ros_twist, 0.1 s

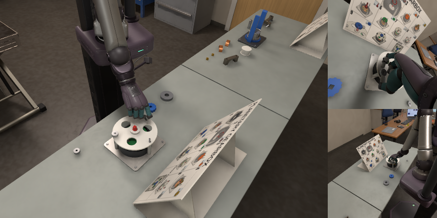R 415 -66 866, 0 0 -100, 100 0 0, 12, tips 12 28 106, 23 67 109, 6 45 69, -10 42 62, -22 41 56. Base. Camera 941 -363 1518, -56 43 -71, 56 83 7

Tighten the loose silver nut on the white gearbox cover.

twist: {linear: {x: 0.000, y: 0.000, z: 0.000}, angular: {x: 0.00, y: 0.00, z: 0.00}}
gripper: {position: 0.007}
thumb: {thumb_x: 0.000, thumb_y: 0.013, thumb_z: -0.001}
index: {index_x: 0.001, index_y: -0.015, index_z: 0.000}
middle: {middle_x: 0.000, middle_y: 0.000, middle_z: 0.000}
ring: {ring_x: 0.000, ring_y: 0.000, ring_z: 0.000}
little: {little_x: 0.000, little_y: 0.000, little_z: 0.000}
cmd_vel: {linear: {x: 0.000, y: 0.000}, angular: {z: 0.00}}
